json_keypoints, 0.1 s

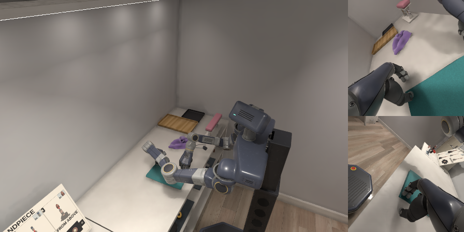R 388 -81 25, 0 0 -100, -1 100 0, 34, tips 15 22 124, 24 71 125, 6 72 125, -10 40 66, -21 39 59. L 607 -73 24, 0 0 -100, -2 100 0, 35, tips 15 -22 125, 24 -72 125, 6 -71 125, -10 -40 66, -21 -40 59. Base. Camera -35 1060 1179, 37 -78 -51, -90 -44 2
{"right": {"points": [387.9, -81.5, 145.0, 388.1, -108.5, 24.9, 387.4, -54.3, 25.0], "thumb": [14.9, 22.1, 124.4], "index": [23.6, 71.2, 125.1], "middle": [6.5, 71.7, 125.2], "ring": [-9.9, 39.9, 65.9], "little": [-21.4, 39.0, 59.3]}, "left": {"points": [606.7, -73.1, 144.0, 606.3, -45.4, 24.1, 607.2, -100.0, 23.9], "thumb": [14.9, -21.8, 124.5], "index": [23.7, -71.6, 125.2], "middle": [6.3, -71.2, 125.2], "ring": [-9.8, -40.5, 66.2], "little": [-21.0, -39.5, 59.1]}, "base": [0.0, 0.0, 0.000]}

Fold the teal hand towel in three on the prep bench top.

{"right": {"points": [388.1, -80.7, 147.4, 388.4, -109.6, 27.4, 387.7, -51.8, 27.4], "thumb": [14.9, 19.2, 124.4], "index": [23.6, 74.2, 125.1], "middle": [6.5, 74.7, 125.2], "ring": [-9.9, 39.9, 66.1], "little": [-21.0, 39.8, 58.8]}, "left": {"points": [606.5, -72.2, 146.2, 606.0, -42.9, 26.2, 606.9, -100.9, 26.1], "thumb": [14.9, -18.8, 124.5], "index": [23.7, -74.6, 125.2], "middle": [6.3, -74.2, 125.2], "ring": [-10.1, -40.3, 65.5], "little": [-20.8, -39.5, 59.1]}, "base": [-0.1, 0.1, 0.000]}
